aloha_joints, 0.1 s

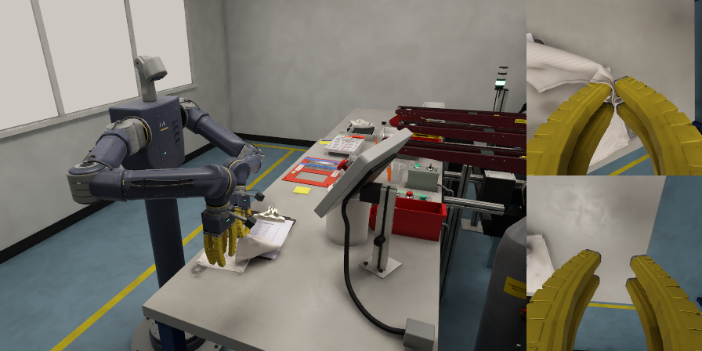R joints 93 67 -92 85 -125 110 -10, 582 -554 1050, 0 1 -100, -13 -99 -1, 32. L joints 66 -13 -74 78 78 -89 104, 550 -333 978, 22 -47 -85, -16 -88 45, 2. Camera 974 -1339 1661, -29 88 -38, 95 31 -3
[1.154, -0.221, -1.292, 1.363, 1.360, -1.549, 1.812, 0.02, 1.615, 1.165, -1.598, 1.485, -2.174, 1.927, -0.178, 0.29]

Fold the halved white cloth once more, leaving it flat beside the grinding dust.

[1.103, -0.242, -1.313, 1.374, 1.281, -1.500, 1.838, 0.00, 1.615, 1.164, -1.598, 1.485, -2.175, 1.926, -0.176, 0.27]
